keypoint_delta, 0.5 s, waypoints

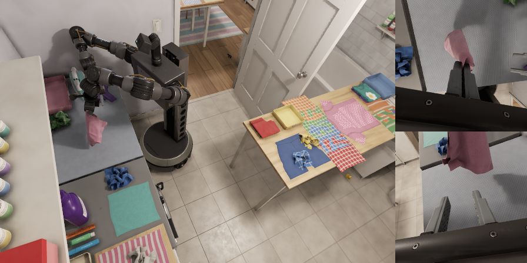R -555 1204 992, 25 51 -82, -96 0 -29, 38. L -516 1056 810, -26 97 -2, -10 0 99, 2. Base. Camera 2238, 8 83 56, 100 -9 0

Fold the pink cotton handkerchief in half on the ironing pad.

R509509492493491491501491496 L498499495497500495505500487 B500500500
